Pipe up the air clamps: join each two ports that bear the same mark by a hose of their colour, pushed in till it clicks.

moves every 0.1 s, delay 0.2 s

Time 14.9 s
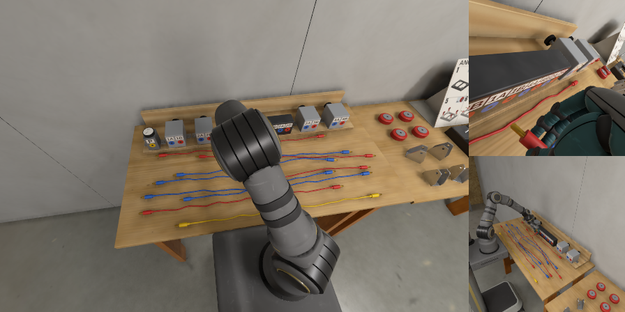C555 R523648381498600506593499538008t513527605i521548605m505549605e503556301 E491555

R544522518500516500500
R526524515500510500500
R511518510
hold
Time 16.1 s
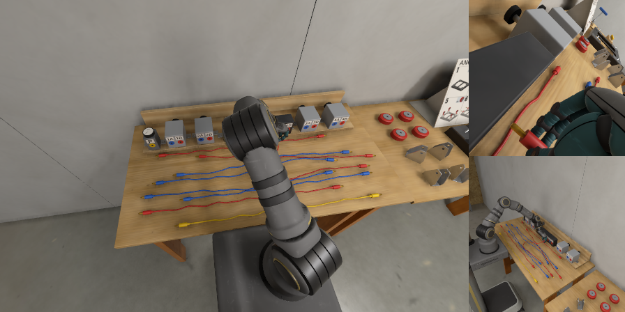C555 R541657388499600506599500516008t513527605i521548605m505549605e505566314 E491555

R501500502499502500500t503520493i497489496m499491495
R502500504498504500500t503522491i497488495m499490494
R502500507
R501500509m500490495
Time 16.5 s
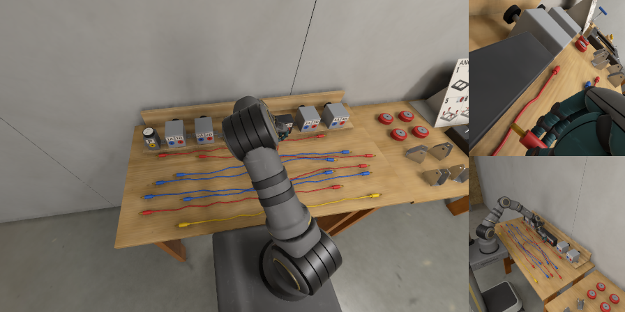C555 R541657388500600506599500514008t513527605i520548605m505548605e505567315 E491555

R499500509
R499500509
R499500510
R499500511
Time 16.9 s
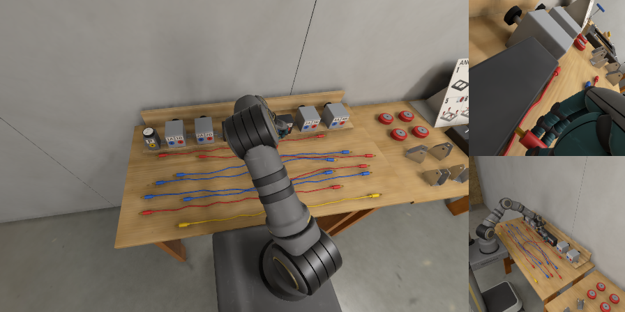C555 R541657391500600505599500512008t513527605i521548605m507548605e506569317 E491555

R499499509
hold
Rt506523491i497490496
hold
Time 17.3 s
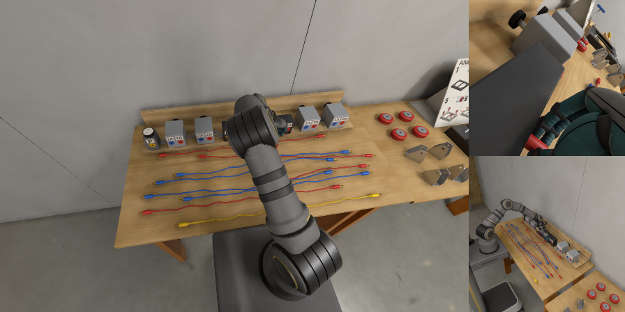C555 R541657394500600504599500512008t511527605i521547605m507549605e506571319 E491555

hold
R500499502t503512496i499495498m499495498
R501499498501501500500t499500500i501500500m500499500
R501500487503507502500t500499500i501501500m500501500
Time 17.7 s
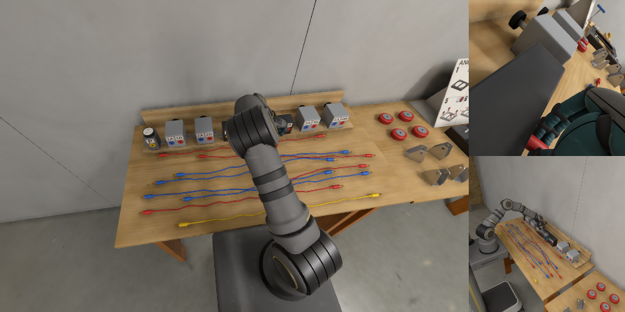C555 R541657394500600504599500512008t511527605i519547605m507549605e506571319 E491555

R501502478506512503500t500499500i500501500m500502500
R500502479506512503500t500499500i500502500m500502500
Rt500498500i500503500m500503500
Ri500505500m500504500
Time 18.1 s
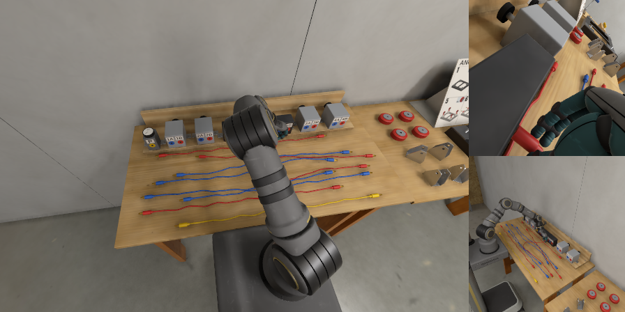C555 R541658389498600509600502503012t511525605i520549605m507550605e506569317 E491555

Rt501499500m499503500
hold
R500500500500501500500t502506500i500497500m499497500
R499499499503506502500t501507500i500495500m499495500
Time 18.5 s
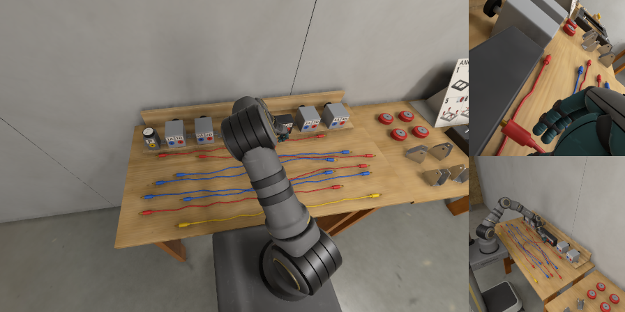C555 R541658387498599511600502500018t512523605i520554605m506554605e505567315 E491555

R498499499507513503500t501507500i500495500m500495500
R498499499509518504500t500506500i500495500m500495500
R499500499510519504500t500506500i500495500m500495500
R500500499507513503500t500506500i500494500m500495500
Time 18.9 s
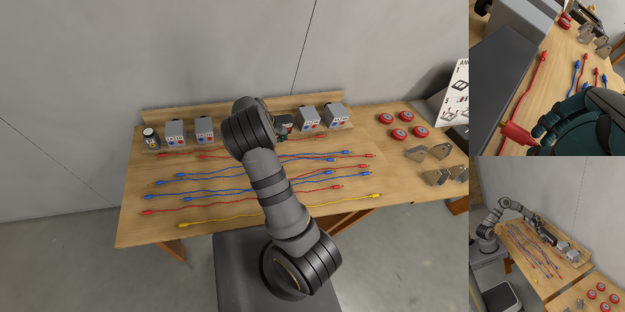C555 R540658387497599516599505491006t513530605i520549605m505549605e504567315 E491555

Rt500501499i500494499m500494499
Ri499499499m500493499
Rm500492499
R500500502t500505499i499498500m499498499
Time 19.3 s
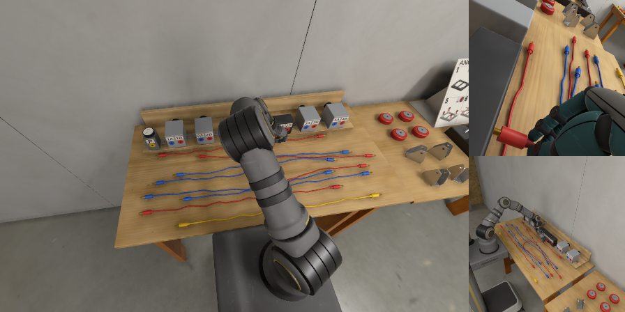C555 R540658387497597524597509477002t512530606i521544606m506545606e504568315 E491555

Rt501512497i499495499m499496497
R500500504
R500499505
R500499507
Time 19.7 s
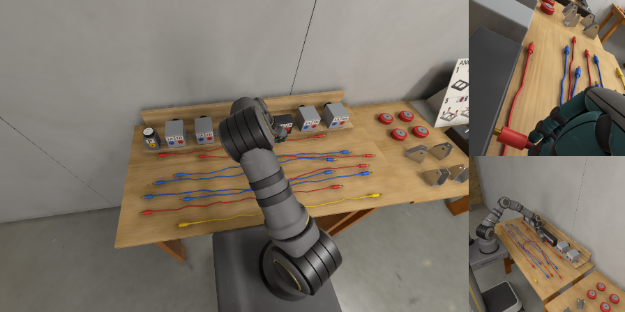C555 R540658387497597524597509477000t512532605i520544606m505545606e504568315 E491555

R500500510
R499501512
R498501515
R497500516501500501500
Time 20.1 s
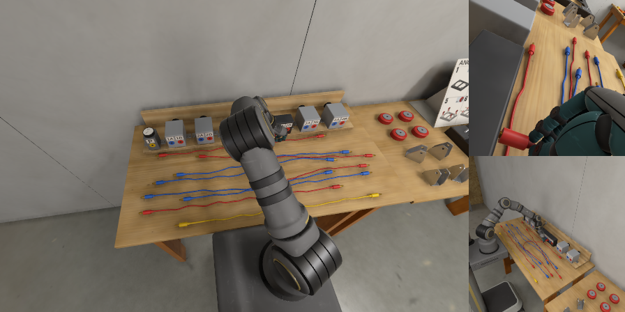C555 R540657389497597523597509477000t512533605i520544606m505546606e504569317 E491555

R497500516
R498501514
hold
hold
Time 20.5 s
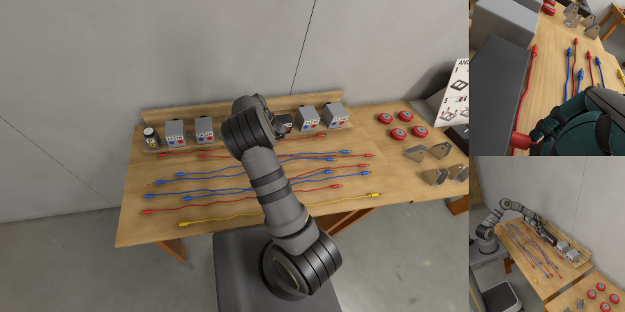C555 R540657392497597523597509476000t511534605i520545606m505546606e505570319 E491555

R500501503500499500500
R502500497500500500500t502504498i499498499m500498498
R503499496t502495499i500506499m500506499
R504499497t501489500i501512500m500510499
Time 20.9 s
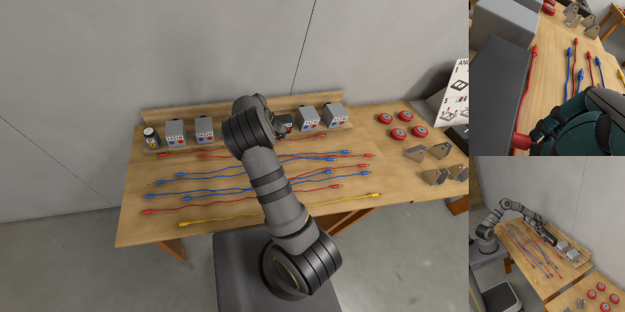C555 R540657391497597523597509476000t511534605i520545606m505546606e505570319 E491555

R504497499t501488500i500511500m500510500
R503495499t500492500m500506500
R501489498t500497500
R499483496500499500500
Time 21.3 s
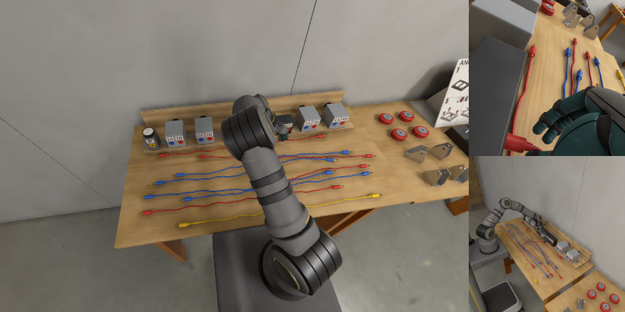C555 R541656389497597523597509476021t513523604i520556606m505557605e505568316 E491555

R491477492499494500500
R479476487499488499500
R461479481498479499500
R446486476498473498500e495474463
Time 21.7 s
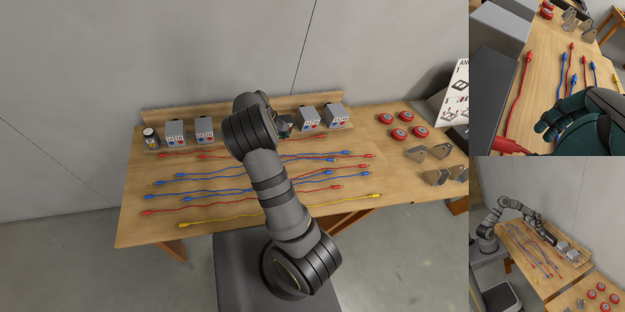C555 R538650387496597522598509481022t513522604i520557606m505557605e505563311 E491555

R436491474497468498500e495476462
R432494473497467498500
R431495474497467498500
R431497473497467498500
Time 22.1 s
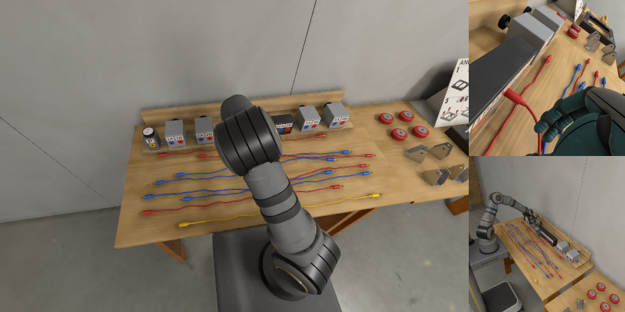C555 R518645379491598518599506516022t513522604i520557606m505557605e503555298 E491555

R431498474498466497500
R431499474498466497500
R430500474499466497500
R431502473499467497500
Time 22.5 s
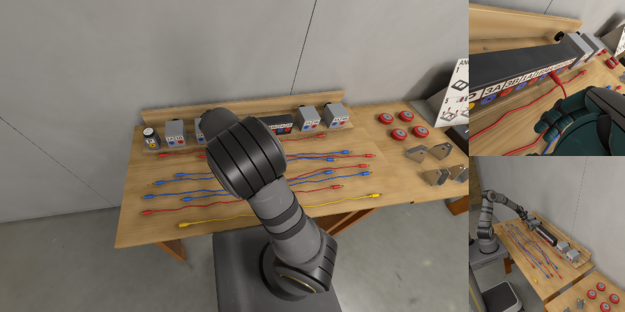C555 R493645369489599511584504554022t513522604i520557606m505557605e501551289 E491555

R431504473499467498500
R431505473500467498500
R431507474500467498500
R431508474501466497500
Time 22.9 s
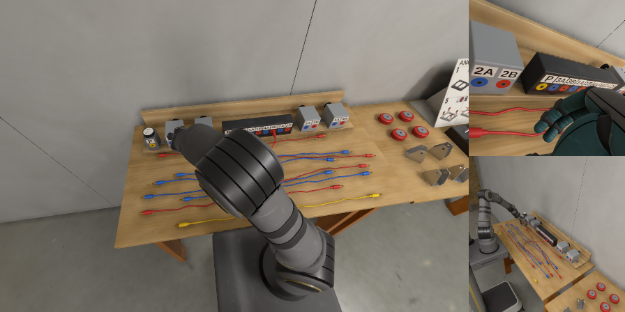C555 R469646359489599505557502582022t513522604i520557606m505557605e499551284 E491555

R431509474501466497500
R432511474501466497500
R436516475501467498500
R442523477501469498500
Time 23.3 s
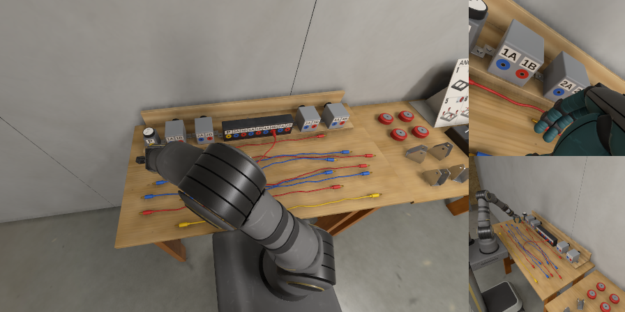C555 R445649350492600503519499598022t513522604i520557606m505557605e493554281 E491555

R458529484501475499500
R475531491501481499500
R490523497501489500500
hold
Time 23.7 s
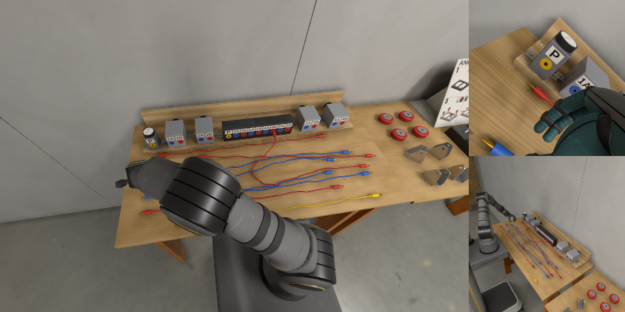C555 R429656344494600502490498599022t513522604i520557606m505557605e487559281 E491555

hold
hold
hold
hold
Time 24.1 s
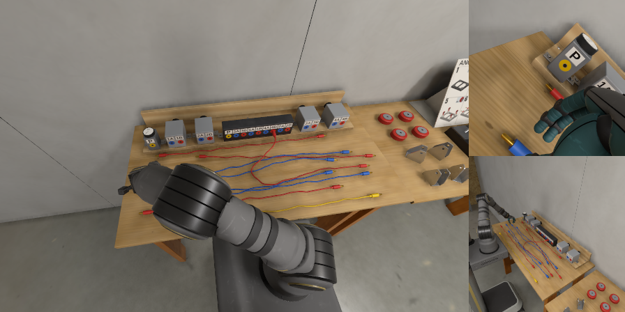C555 R428661343494600502483497598022t513522604i520557606m505557605e484563280 E491555

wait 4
R502504501500499500500
R502509501
R503514501499499500500
R502517501
R501516501500499500500
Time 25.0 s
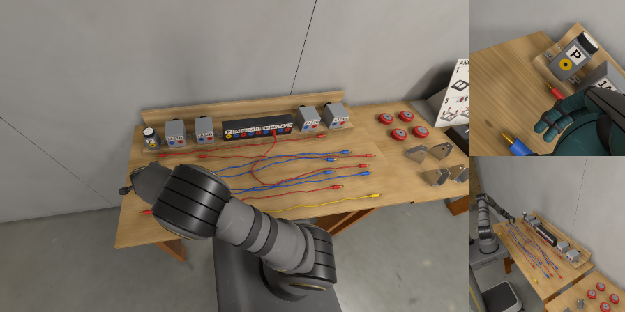C555 R428663343494600502482497598022t513522604i520557606m505557605e483564280 E491555

R501514501
hold
hold
hold
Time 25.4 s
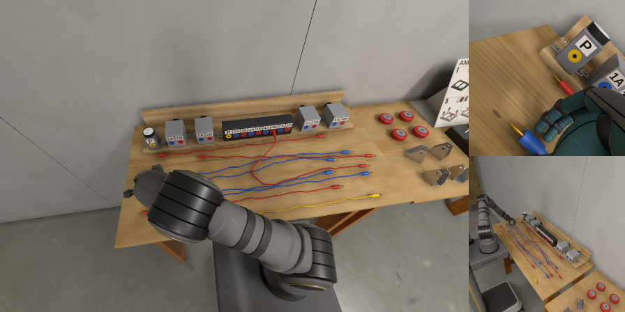C555 R428668343494600502481497598022t513522604i520557606m505557605e480567280 E491555

Rt500504500i500496500m500498500
Rt500506500i500494500m500495500
R501501501500501500500i500494500
R501501501t500506500i500494500m500495500
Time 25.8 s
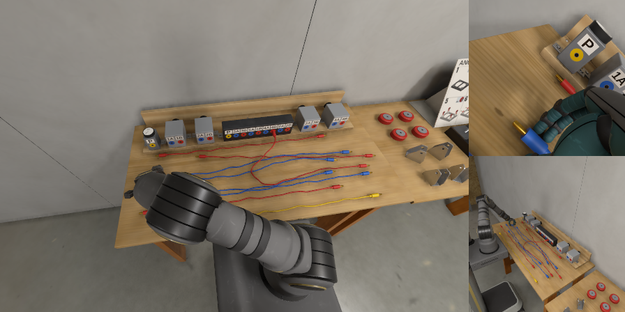C555 R428668343494600502481497598018t513523605i520554606m505555605e480567280 E491555

Rt500506500i500494500m500495500
R501499501500502500500t500506500m500495500
R503489502500504500500t500501499i500499499m500497500
R507476503500507500500t501509497i499495498m500498498
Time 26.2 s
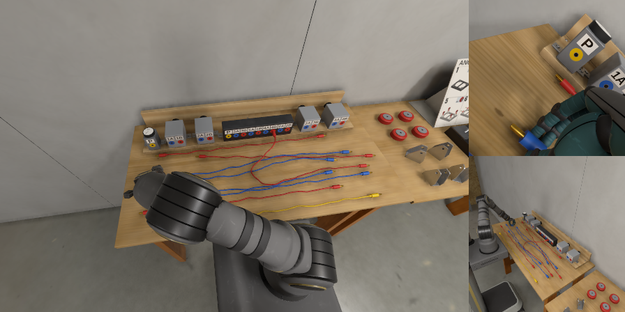C555 R428668343494600502482497598011t513526606i521549606m505550606e480567280 E491555

R518461507500513500500t501516495i498492497m500495497
R532454512499519500500t502520493i498490497m499493496
R548458518499525500500
R560467523499527500500
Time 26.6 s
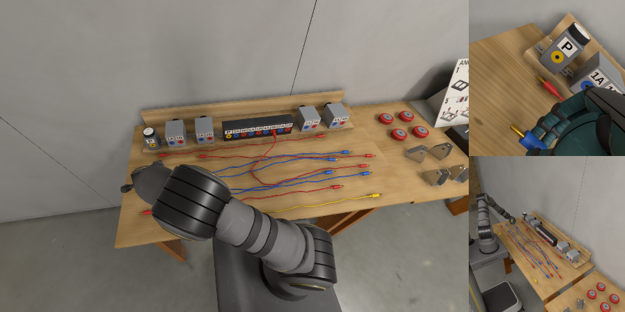C555 R433657345494600502495497600009t512527605i520548606m506550605e486560280 E491555

R567478526500529500500i498490496
R570485527500529500500
R572490528500529500500
R572493528499529500500
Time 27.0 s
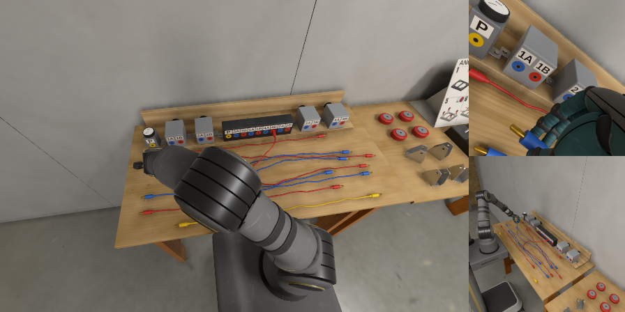C555 R454648353494600504528498596008t512528605i521548606m505550605e495553281 E491555

R573496528499529500500
R572498528499529500500
R572500527500528499500
R572501528500528499500
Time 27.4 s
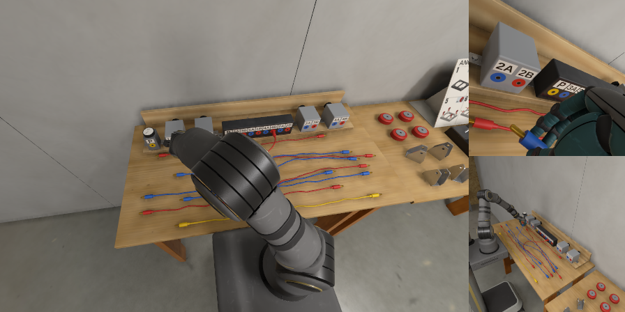C555 R479646363495600505560499580008t512528605i521548606m505550605e499551285 E491555

R572503528500529500500
R572504528500529500500
R572506527500529500500
R571507527500528500500
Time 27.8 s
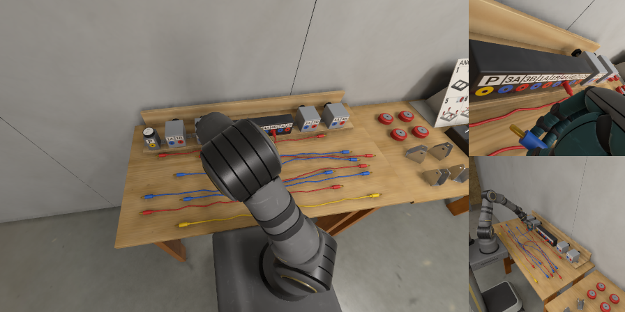C555 R504647373497600506583499555008t512528605i521548606m505550605e500553293 E491555

R567512528500527501500
R559516527500525501500
R542521524500518500500
R525523519500511500500
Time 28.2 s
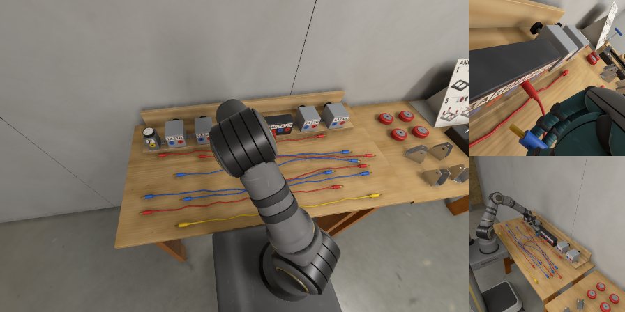C555 R525650381498600506596500529008t512528605i521548606m505550605e501557302 E491555

R510518511
R504509505
hold
hold
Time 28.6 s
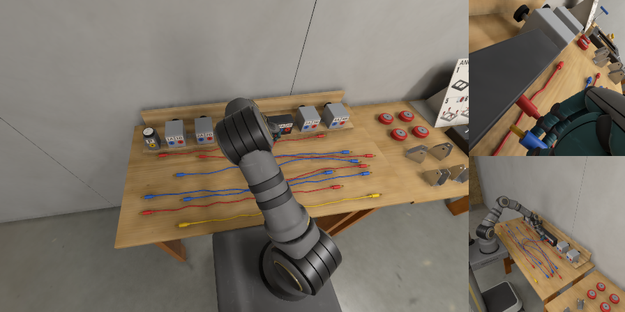C555 R533658387499600506599500515008t512528605i521548606m505550605e502566313 E491555

hold
hold
hold
Rt504518494i497489496
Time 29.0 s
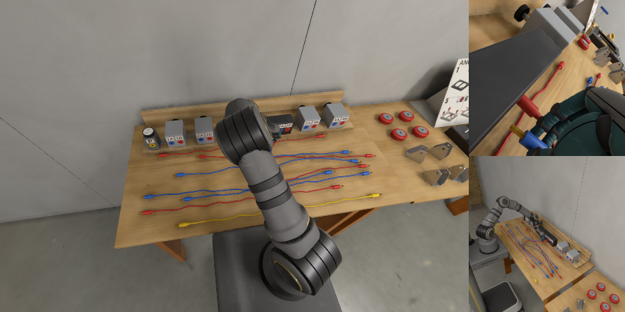C555 R533657387499600506599500516008t512528605i521548606m505550605e502566313 E491555

R500499500
hold
hold
R500500500
hold
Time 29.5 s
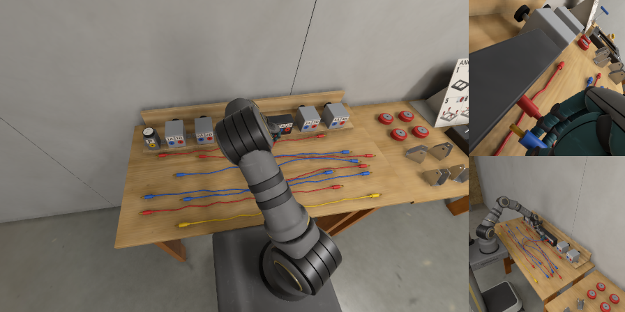C555 R533657387499600506599500516009t513527605i521548606m505549605e502566313 E491555

R500500500500501500500t503521492i497487495m500492496
R501500502501504500500t503523491i497487494m500491496
R501500504501506500500
R501500507i496487494
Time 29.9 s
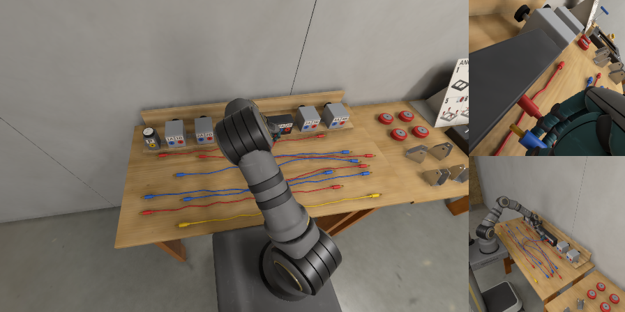C555 R533657387499600506599500515008t513527605i521548606m505549605e502566313 E491555

R500500508
R500500508
R500500509
R499500510
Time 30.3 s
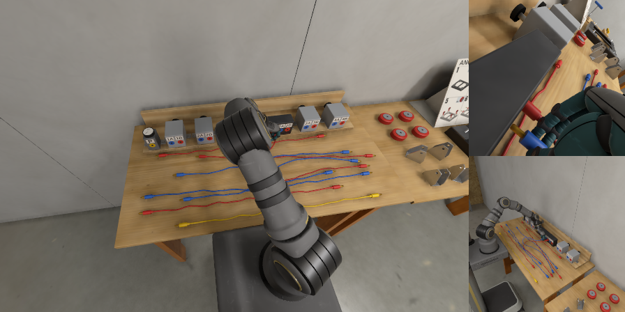C555 R533657389499600507599500510008t513527605i519548606m505549605e502569315 E491555

R499500511
R499500508
R500500506501500500500
hold
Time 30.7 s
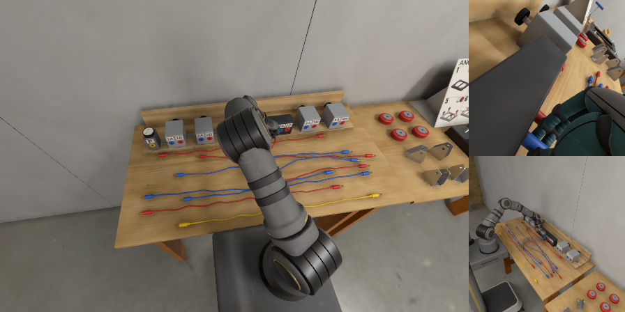C555 R533657392499600507599500510008t510527605i519547605m505549605e503571317 E491555

hold
hold
Rt507522492i499488496
R499499501500500500500t504511497i500494498m500496498
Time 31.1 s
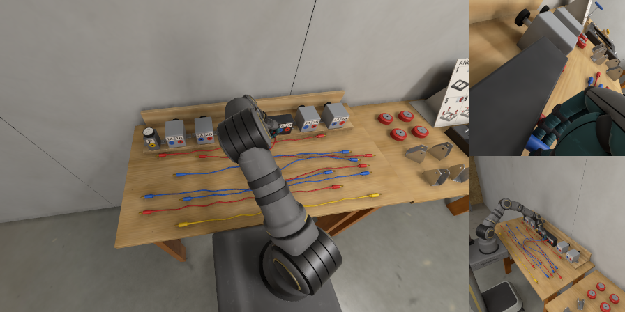C555 R533658393500600507600500510008t509528605i519547605m505549605e503571317 E491555

R500500498500501500500t500499500i499500500m500500501
R499501488503507502500i499501500m500501500
R500502480505512503500t500499500i499502500m500501500
R500501480505511503500t500499499i500502499m500502499
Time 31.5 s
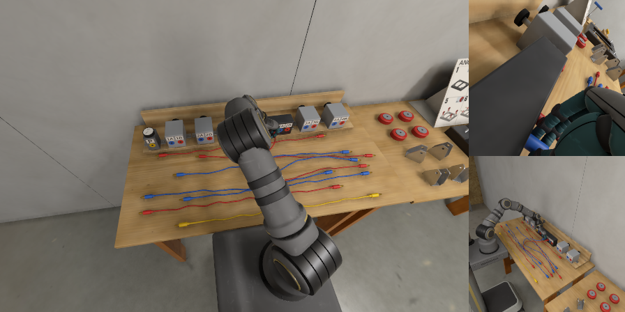C555 R533658392500600507600500509011t510526605i519548606m505550606e502570316 E491555

Rt500497500i500503500m500504500
Rt500496500i500503500m500503500
Ri500503500
hold
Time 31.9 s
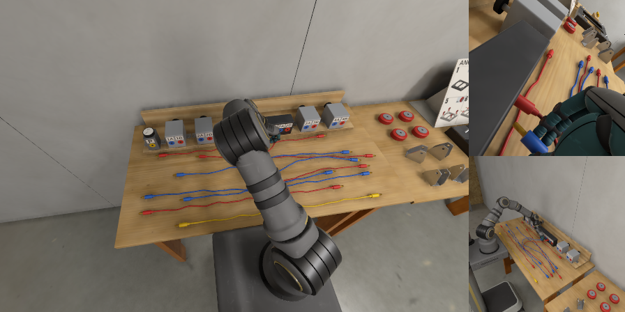C555 R533658386498599512600502498015t510524605i519551606m505552605e501568313 E491555

Rt500501500
Rt502502500i501501500
Ri501500500
Rt502501500i501501500m500501500
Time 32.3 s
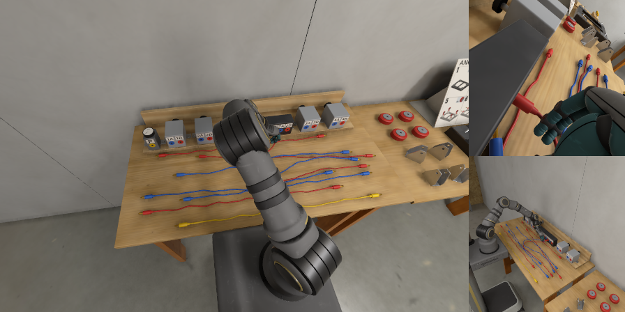C555 R533658386498599512600502498020t510522605i519554606m505554605e501568313 E491555

R501493498t501499500i501502500m500503500
R502483494t501499500
R502475491
R502473490
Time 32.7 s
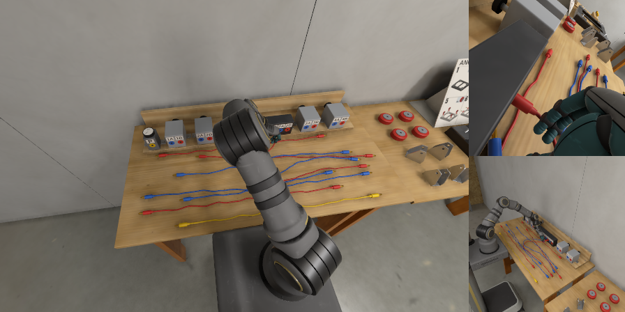C555 R533656386498599512600502498021t512522605i520556606m505556605e501566312 E491555

R501480493
hold
R501497499
hold
